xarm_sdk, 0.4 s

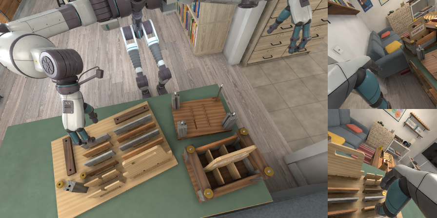R 762 -373 989, -2 -2 -100, 91 -41 -1, 53, tips 21 22 153, 33 95 154, 9 95 155. L 679 499 1046, 0 1 -100, -100 -1 0, 119, tips 21 14 152, 30 -130 154, 6 -130 154. Camera 1088 -155 1523, -49 11 -86, 34 94 -7
right.set_servo_cartesian([762.3, -373.3, 989.0, -179.2, 1.5, 65.6])
right.set_gripper_position(377)
right.move_thumb(21.5, 21.6, 153.0)
right.move_index(33.3, 94.9, 154.3)
right.move_middle(9.3, 94.7, 154.5)
left.set_servo_cartesian([679.1, 498.6, 1046.4, -179.9, 0.4, -89.7])
left.set_gripper_position(850)
left.move_thumb(21.4, 13.5, 151.9)
left.move_index(29.9, -129.6, 153.6)
left.move_middle(5.8, -130.1, 154.5)

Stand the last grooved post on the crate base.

right.set_servo_cartesian([814.5, -456.8, 964.1, -179.8, 0.6, 61.8])
right.set_gripper_position(383)
right.move_thumb(21.5, 21.3, 153.0)
right.move_index(33.3, 94.2, 154.3)
right.move_middle(9.2, 94.2, 153.8)
left.set_servo_cartesian([679.3, 498.6, 1046.0, -180.0, 0.4, -89.7])
